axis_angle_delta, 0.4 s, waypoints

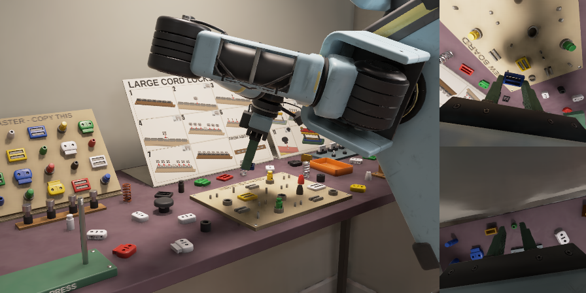R 362 -721 68, -6 -28 -96, -98 20 0, 30. L 398 164 93, 25 16 -95, -55 84 0, 39. Base. Camera -251 1017 397, 63 -73 -24, -76 -65 0

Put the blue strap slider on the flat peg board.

right position: 0.0 -0.1 -0.5; rotation: -0.29 0.27 -0.92 0.3
left position: 1.7 -3.3 -0.7; rotation: -0.01 -0.01 -1.00 25.5; gripper: 3.0
base: 0.0 0.0 0.0
